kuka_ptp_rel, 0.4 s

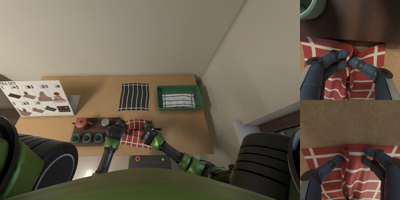R joints -56 -16 106 -35 -68 -119, 307 12 778, 1 0 -100, -100 -3 -1, 42, tips 0 -25 145, 12 37 147, -12 31 147. L joints -8 -33 116 -10 -43 -165, 317 199 774, 2 0 -100, 100 3 2, 0, tips 0 4 137, 12 -10 142, -12 -9 141. Torso joints 667. Base. Camera 95 2 1655, 49 1 -87, 2 -100 0

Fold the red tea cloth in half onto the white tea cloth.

R: PTP_REL {A1 1.34, A2 0.74, A3 -0.71, A4 0.83, A5 0.65, A6 -1.39}
R: GRIP(26.2)
R: SET_thumb({thumb_x 0.0, thumb_y 4.8, thumb_z 0.0})
R: SET_index({index_x 0.0, index_y 1.5, index_z 0.0})
R: SET_middle({middle_x 0.0, middle_y 8.7, middle_z -0.5})
L: PTP_REL {A1 0.59, A2 1.32, A3 -0.60, A4 0.91, A5 -1.10, A6 -1.15}
L: SET_thumb({thumb_x 0.0, thumb_y 3.0, thumb_z 3.1})
L: SET_index({index_x 0.0, index_y -1.2, index_z 2.1})
L: SET_middle({middle_x 0.0, middle_y -1.7, middle_z 2.2})
